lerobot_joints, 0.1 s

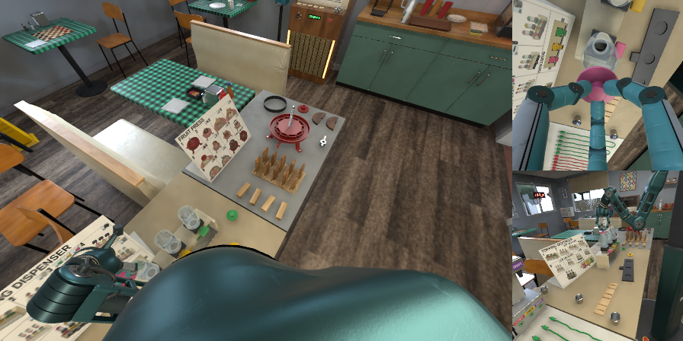R joints -56 14 133 -23 -109 -160, 314 272 324, 2 3 -100, -93 -36 -3, 16, tips 0 -17 151, 15 8 151, -14 8 151. Torso joints 839. Base. Head -25 55. Camera 95 -31 923, 52 -24 -82, -42 -91 0
{"j1.pos": -55.6, "j2.pos": 14.4, "j3.pos": 132.9, "j4.pos": -22.5, "j5.pos": -109.0, "j6.pos": -160.1, "grip.pos": 11, "thumb_x.pos": 0.0, "thumb_y.pos": -16.6, "thumb_z.pos": 151.4, "index_x.pos": 14.7, "index_y.pos": 8.5, "index_z.pos": 151.3, "middle_x.pos": -13.7, "middle_y.pos": 7.9, "middle_z.pos": 151.4, "t1.pos": 838.6, "forward.pos": 0.0, "left.pos": 0.0, "turn_left.pos": 0.0, "pan.pos": -25.1, "tilt.pos": 54.9}

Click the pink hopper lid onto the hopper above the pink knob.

{"j1.pos": -53.1, "j2.pos": 14.2, "j3.pos": 132.1, "j4.pos": -22.2, "j5.pos": -108.8, "j6.pos": -160.6, "grip.pos": 1, "thumb_x.pos": 0.0, "thumb_y.pos": -5.8, "thumb_z.pos": 146.4, "index_x.pos": -0.7, "index_y.pos": 0.4, "index_z.pos": 143.3, "middle_x.pos": 1.0, "middle_y.pos": 0.1, "middle_z.pos": 143.5, "t1.pos": 838.6, "forward.pos": 0.0, "left.pos": 0.0, "turn_left.pos": 0.0, "pan.pos": -25.1, "tilt.pos": 54.9}
